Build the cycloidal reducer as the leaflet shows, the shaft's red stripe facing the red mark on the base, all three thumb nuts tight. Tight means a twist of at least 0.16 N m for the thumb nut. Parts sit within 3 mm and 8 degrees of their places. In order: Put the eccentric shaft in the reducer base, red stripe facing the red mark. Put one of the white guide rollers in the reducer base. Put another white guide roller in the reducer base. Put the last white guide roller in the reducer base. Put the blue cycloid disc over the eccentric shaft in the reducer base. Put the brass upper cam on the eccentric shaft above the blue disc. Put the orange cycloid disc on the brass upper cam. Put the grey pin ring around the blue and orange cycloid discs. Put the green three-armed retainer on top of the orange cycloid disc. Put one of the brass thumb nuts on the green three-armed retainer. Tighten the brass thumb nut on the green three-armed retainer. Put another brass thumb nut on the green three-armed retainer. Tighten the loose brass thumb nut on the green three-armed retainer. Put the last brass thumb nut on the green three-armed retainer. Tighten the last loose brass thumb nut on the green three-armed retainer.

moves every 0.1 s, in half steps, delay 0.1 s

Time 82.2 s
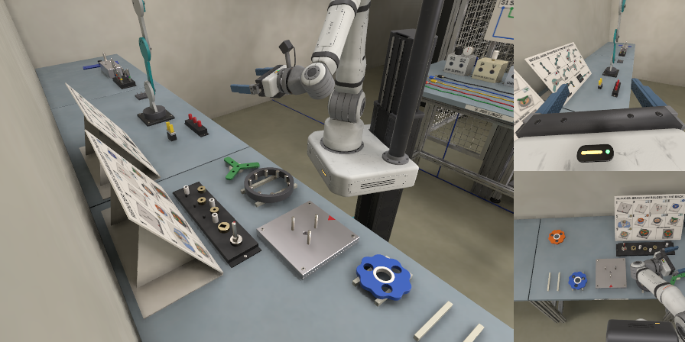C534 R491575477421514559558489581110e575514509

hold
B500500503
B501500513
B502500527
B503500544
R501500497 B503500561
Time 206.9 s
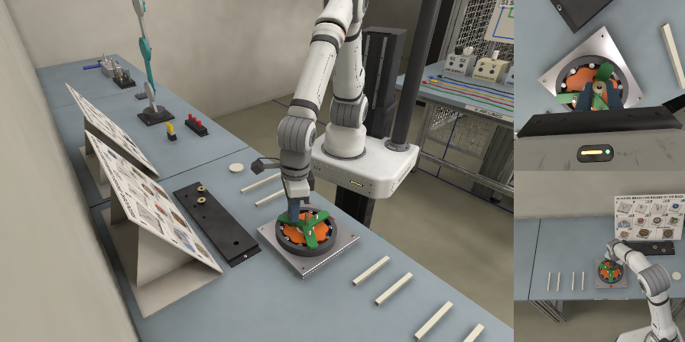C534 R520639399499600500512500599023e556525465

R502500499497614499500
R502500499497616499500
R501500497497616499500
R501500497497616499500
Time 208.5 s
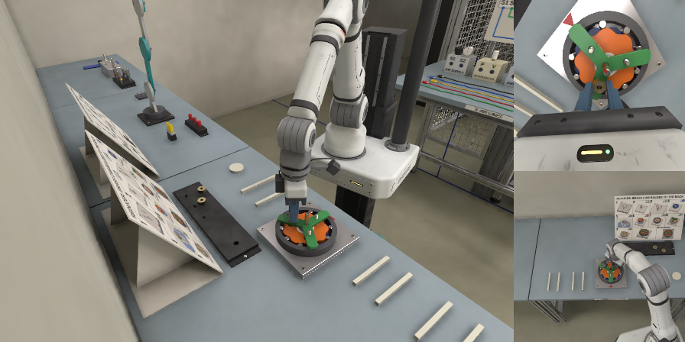C534 R520640399500600500475500403023e556525465

R499498498497614499500
R499498498497614499500
R500498500498614501500
R500498500498614501500
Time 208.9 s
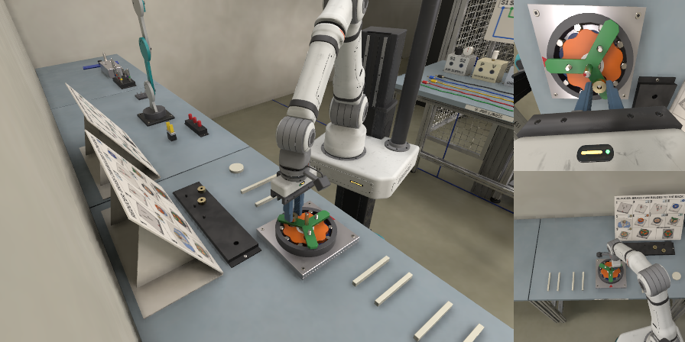C534 R520640399500600500412500452023e556525465

R500498500497614499500
R500498500497608499515
R500498500500570500506
hold
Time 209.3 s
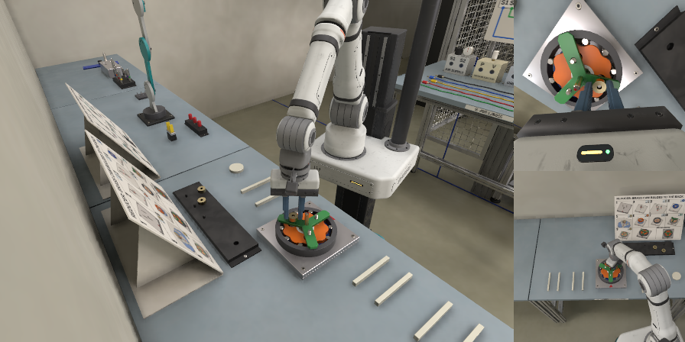C534 R520640399499600499402500519032e556525465

hold
hold
hold
R500500500500456500500
R500500500500410500500
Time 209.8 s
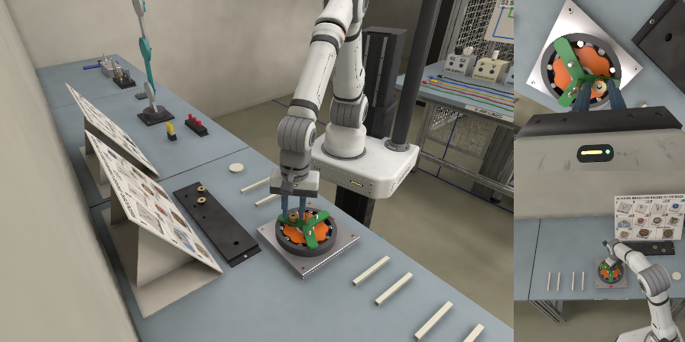C534 R520640399499600499401499511029e556525465

R500500500501388502500
R500500500501386502500
R502500499501386502500
R500500500500386500500
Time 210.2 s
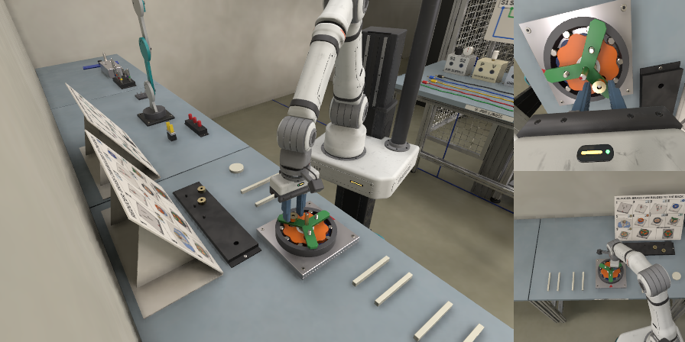C534 R520640399499600499424499435029e556525465

R500500500500386500500
R500498500501386502500
R500498500501386502500
R501500502501386502500
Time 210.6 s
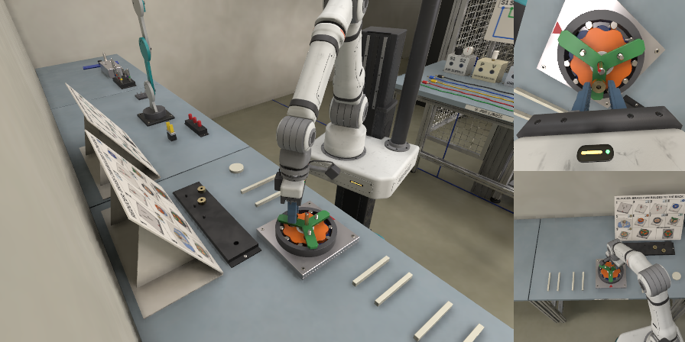C534 R520639399499600499495499400029e556525465

R500500500501386502500
R500500500501386502500
R500498500501386502500
R501500502501386502500
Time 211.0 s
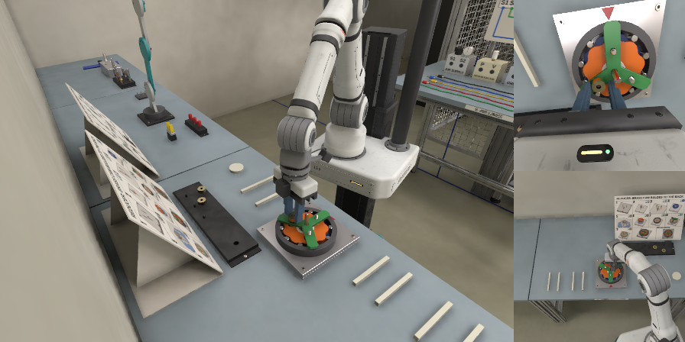C534 R520640399500600499569500428029e556525465

R500500500501386502500
R500500500501386502500
R500500500501386502500
R501500502501386502500
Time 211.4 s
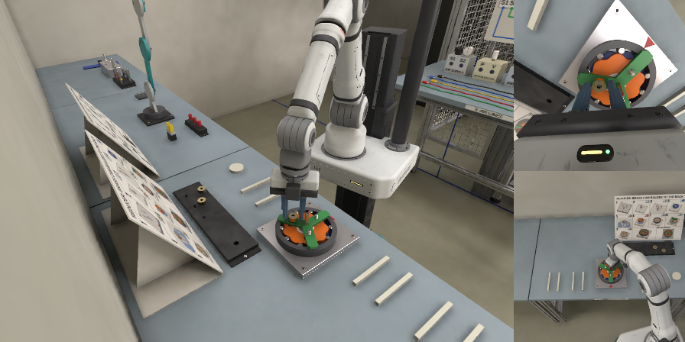C534 R520640399500600499600500501029e556525465

R500498500501386502500
R500498500501386502500
R500500500501386502500
R500500500501386502500
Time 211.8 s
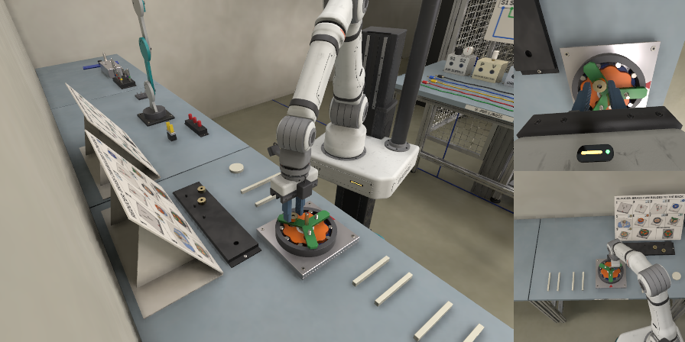C534 R520640399500600499567501574029e556525465

R500500500501386502500
R500500500501386502500
R500500500501386502500
R500500500501386502500
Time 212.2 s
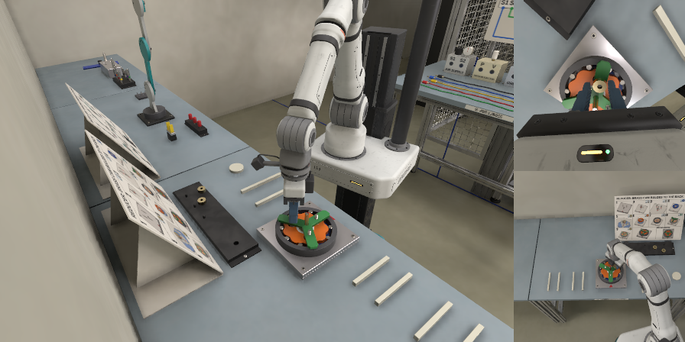C534 R520640399500600499492501600029e556525465

R500500500501386502500
R501500502500394500500
R500498500500432500500
R500498500500472500500
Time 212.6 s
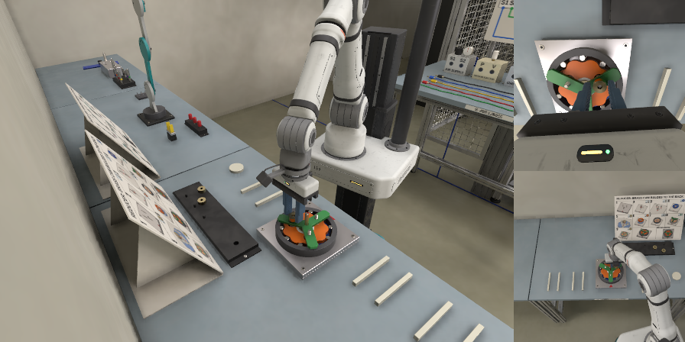C534 R520640399500600499430500572029e556525465

hold
R500500500500500500484
hold
hold
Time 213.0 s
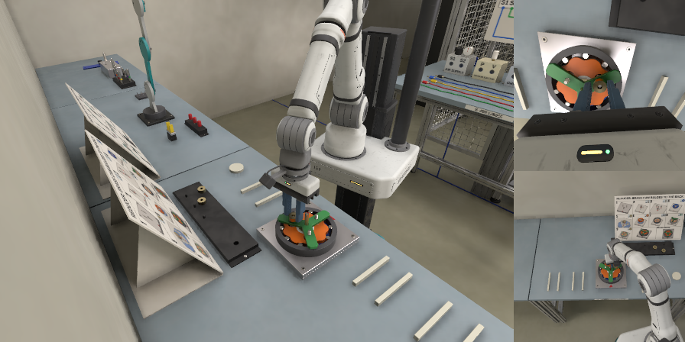C534 R520639399500600499429500570024e556525465

hold
R502500499500508500500
R502500499500546500500
R502500499499586498500
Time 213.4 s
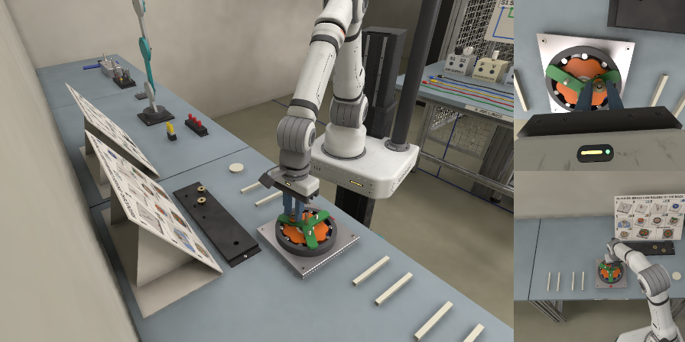C534 R520640399500600499438500578023e556525465

R502500499499608498500
R502500499499614498500
R502500499497614499500
R502500499497614499500
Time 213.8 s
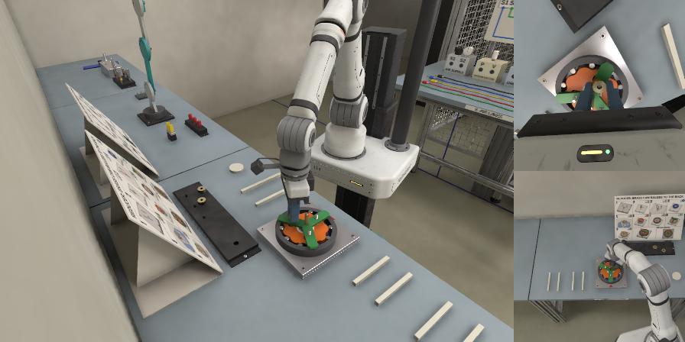C534 R520640399499600500511500599023e556525465

R502500499497614499500
R502500499497614499500
R502500499497612499500
R502500499497612499500
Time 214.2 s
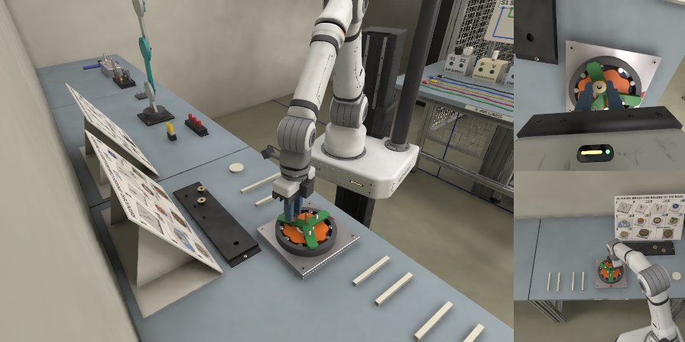C534 R520640399499600500579501561023e556525465

R501500497497614499500
R501500497497614499500
R501500497497614499500
R501500497499614498500
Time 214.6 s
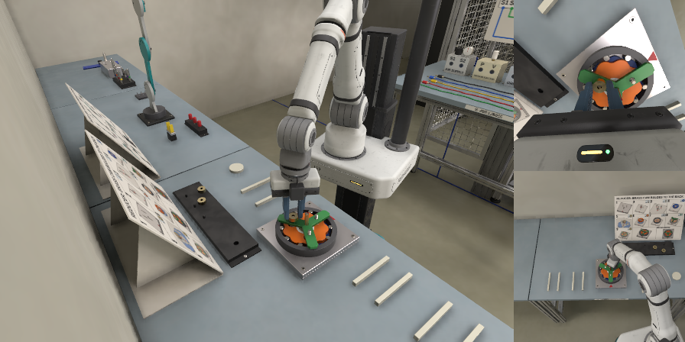C534 R520640399499600500597501475023e556525465

R501500497499614498500
R501500497497614499500
R501500497497614499500
R499500498496614497500
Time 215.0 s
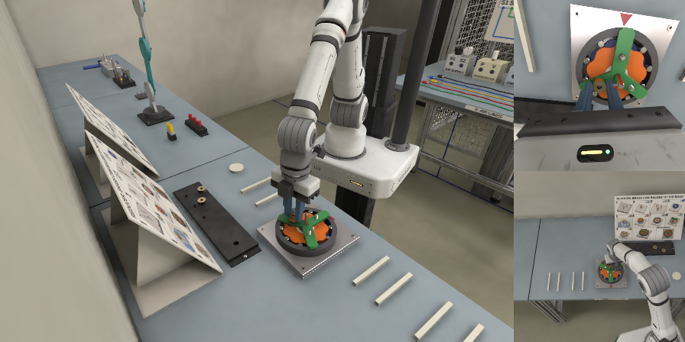C534 R520640399499600500557501418023e556525465

R499500498496612497500
R499500498497612499500
R499500498497612499500
R499500498497614499500
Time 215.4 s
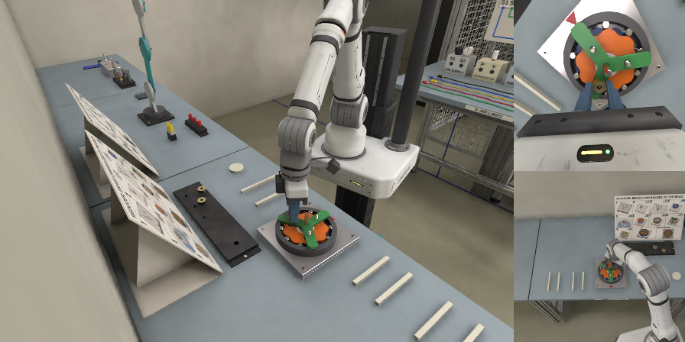C534 R520640399500600500471500404023e556525465

R500500500497614499500
R500500500497614499500
R500500500497614499500
R500498500498606501500
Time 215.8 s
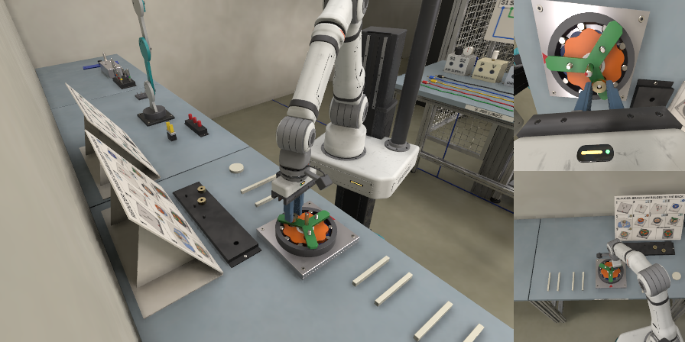C534 R520640399500600499411500454024e556525465

R500498500500570500500
R500500500500530500500
hold
hold
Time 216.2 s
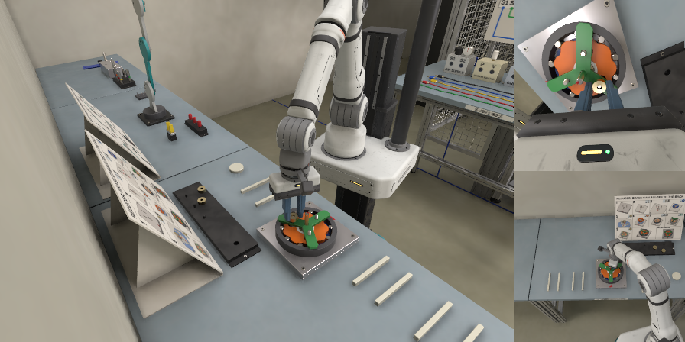C534 R520640399500600499404500474023e556525465

R500500500500502500515
R500500500500502500507
hold
hold
hold
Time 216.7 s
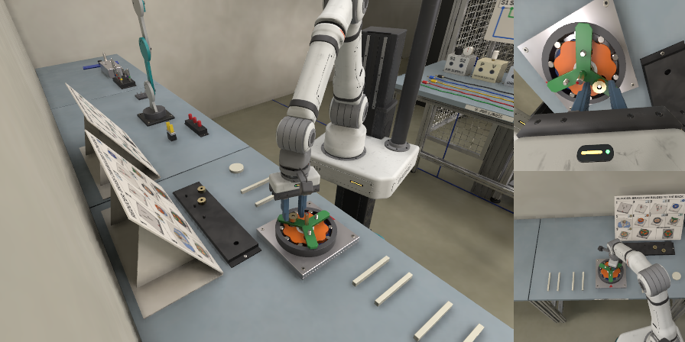C534 R520640399500600499403500474030e556525465

hold
R500498500500500500483
hold
hold
hold
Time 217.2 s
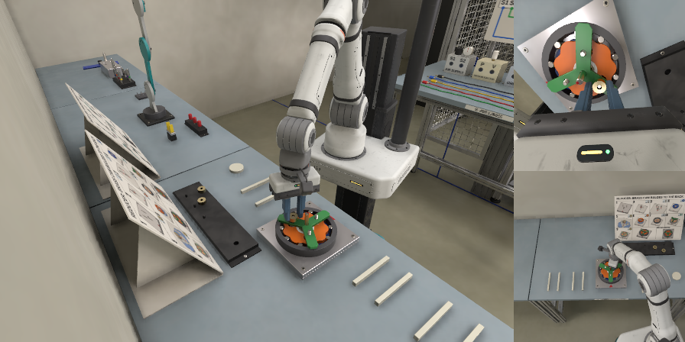C534 R520640399500600499403500474023e556525465

R500498500500508500500
R500498500500522500500
R500498500500534500500
R501498502500540500500
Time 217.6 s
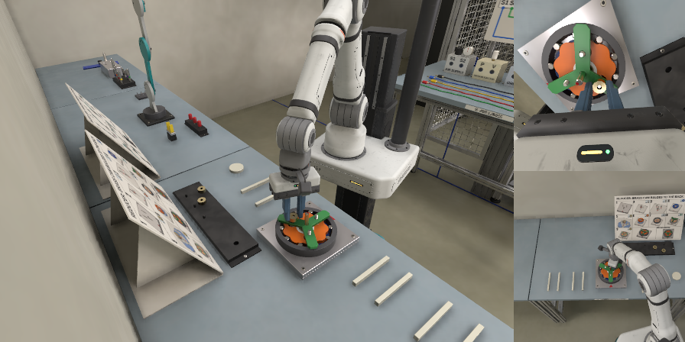C534 R520640399500600499401500484023e556525465

R501500502500534500500
hold
hold
hold
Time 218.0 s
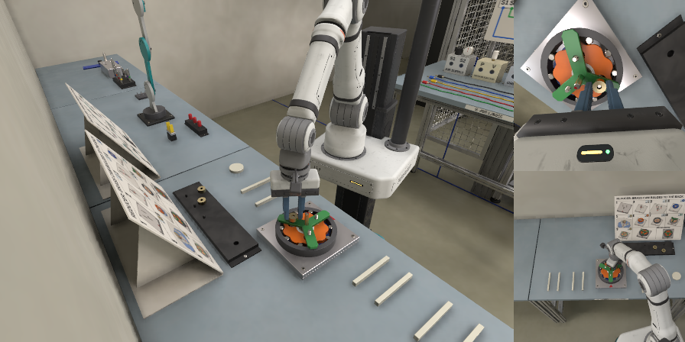C534 R520640399500600499400500501023e556525465

R500500500500504500514
R500500500500504500507
hold
hold
hold
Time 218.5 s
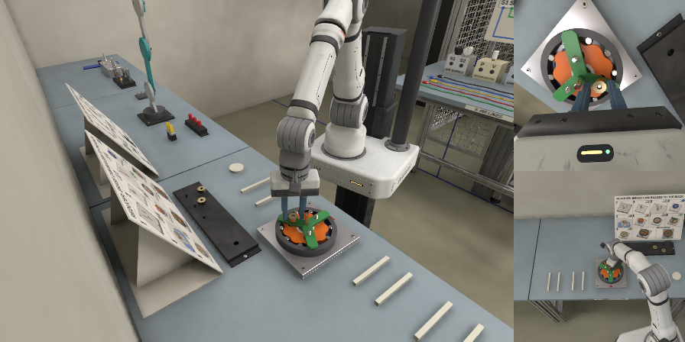C534 R520640399500600500400500502030e556525465

hold
R494476505500492500504
R481458511500480500500
R448468526500452500500
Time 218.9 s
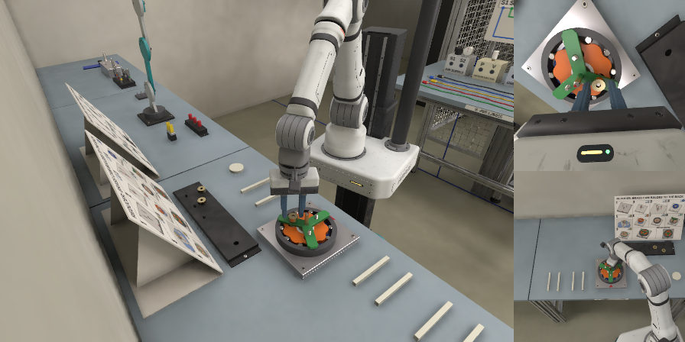C534 R518636400500600499400500496033e556524467

R417494541501426502500
R399508549503410501500
R398508552501406502500
R398508552500404500500
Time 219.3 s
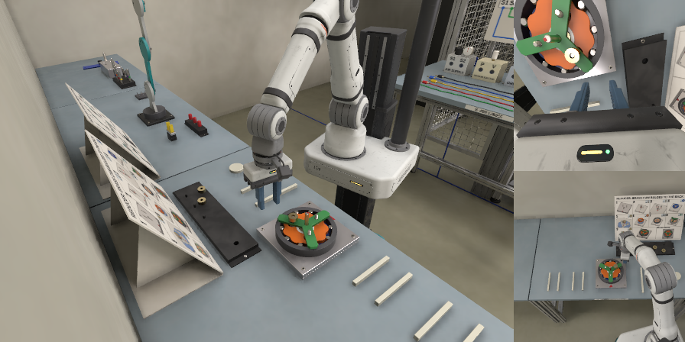C534 R497636410500600499424499434034e549525470

R398508552501406502500
R398508552501406502500
R398508552501404502500
R398508552501404502500
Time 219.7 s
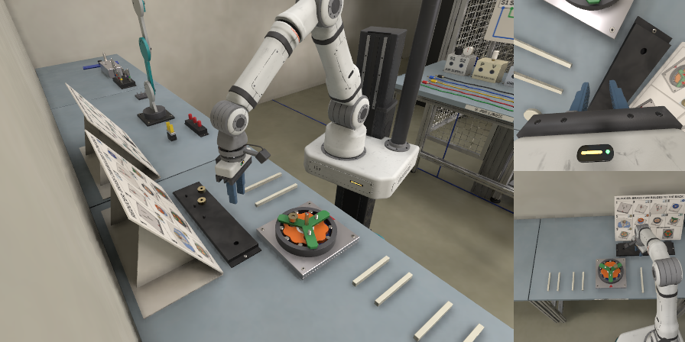C534 R479637419500600499474499403034e538529471

R400510551501406502500
R407510547501412502500
R417514541501422502500
R446524527501450502500
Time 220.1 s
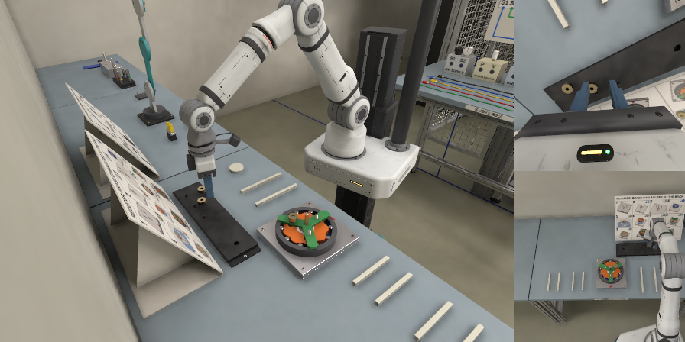C534 R459640429500600499535499406034e527534473

R475532514501476502500
R495524503
hold
hold
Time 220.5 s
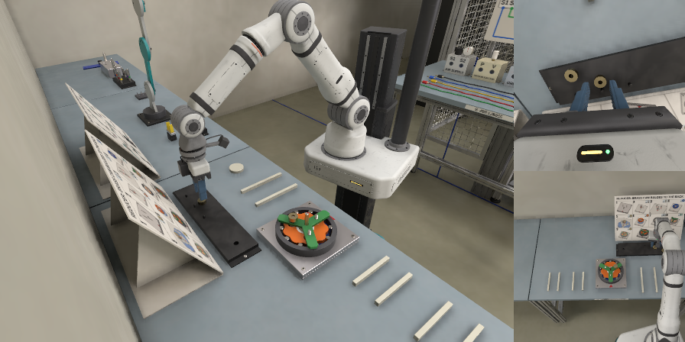C534 R456644431500600500545500411034e524537472

hold
hold
R499512498
R497524499
R497530499
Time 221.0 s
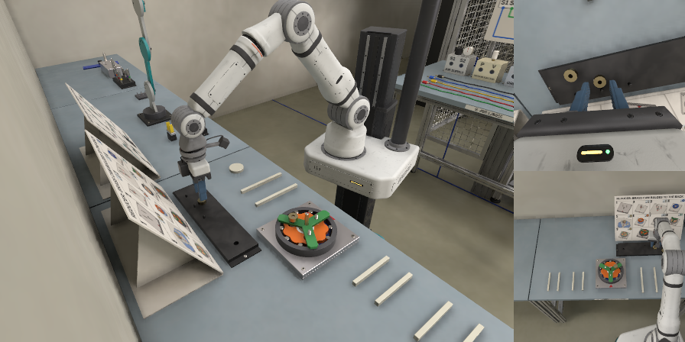C534 R456646430500600500545500411034e523538472

R499526498
R502516499
hold
hold
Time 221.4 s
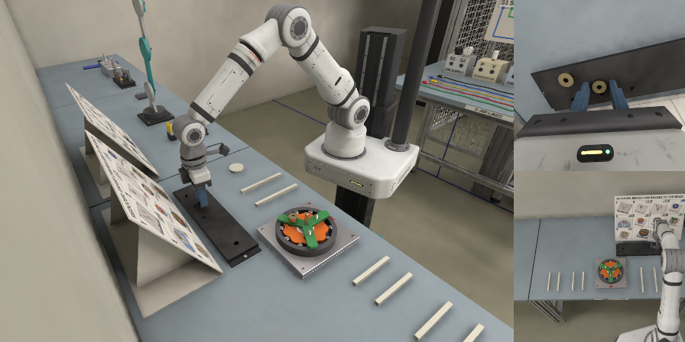C534 R456650430500600500545500411034e522539471

R500498500500500500476
R500500500
hold
hold
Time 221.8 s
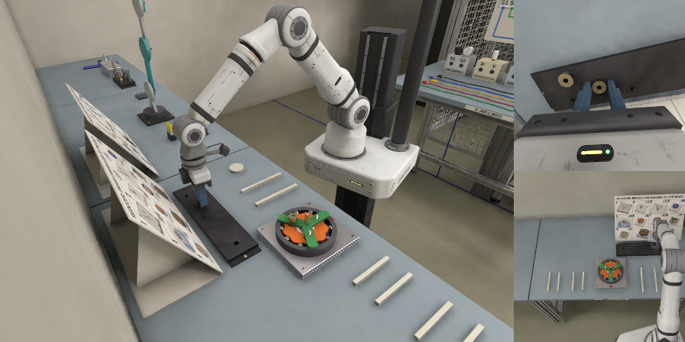C534 R456650430500600500545500411024e522539471

hold
hold
R500474500
R500446500
